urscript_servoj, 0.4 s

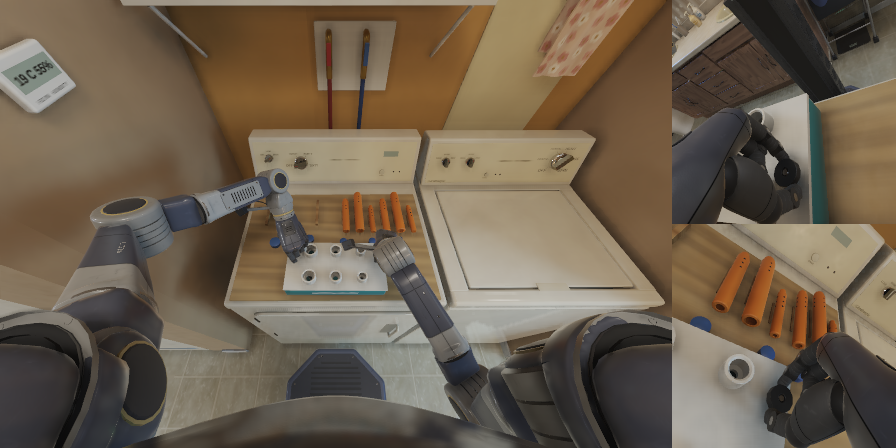R joints 77 9 -104 108 -15 -78 42, 435 -131 994, 0 0 -100, 98 -22 0, 13, tips 16 27 124, 16 67 125, 7 45 63, -10 43 56, -22 42 51. L joints 27 70 -102 59 110 -90 -126, 435 138 991, 0 0 -100, 91 41 0, 13, tips 15 -28 124, 15 -67 125, 7 -44 63, -10 -42 56, -22 -42 51. Torso joints 778. Base. Head 0 55. Camera 107 0 1628, 57 0 -82, 0 -100 0
servoj([1.3412, 0.1588, -1.8141, 1.8854, -0.2666, -1.3545, 0.7323]) # right
rq_move(219) # right
set_thumb([0.016, 0.027, 0.124]) # right
set_index([0.016, 0.067, 0.125]) # right
set_middle([0.007, 0.045, 0.063]) # right
set_ring([-0.010, 0.043, 0.056]) # right
set_little([-0.022, 0.042, 0.051]) # right
servoj([0.4630, 1.2216, -1.7810, 1.0228, 1.9161, -1.5715, -2.1912]) # left
rq_move(221) # left
set_thumb([0.015, -0.028, 0.124]) # left
set_index([0.015, -0.067, 0.125]) # left
set_middle([0.007, -0.044, 0.063]) # left
set_ring([-0.010, -0.042, 0.056]) # left
set_little([-0.022, -0.042, 0.051]) # left
set_torso([0.778])
set_base([0.000, 0.000, 0.0000])
set_head([0.0000, 0.9594])

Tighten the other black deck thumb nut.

servoj([1.3906, 0.4033, -1.8748, 1.9131, 0.1144, -1.1765, 0.4573]) # right
rq_move(205) # right
set_thumb([0.015, 0.023, 0.125]) # right
set_index([0.015, 0.071, 0.126]) # right
set_ring([-0.011, 0.042, 0.056]) # right
servoj([0.6061, 1.1854, -1.7530, 1.1276, 1.9232, -1.4317, -1.9207]) # left
rq_move(211) # left
set_thumb([0.014, -0.026, 0.124]) # left
set_index([0.015, -0.070, 0.125]) # left
set_head([-0.0020, 0.9589])
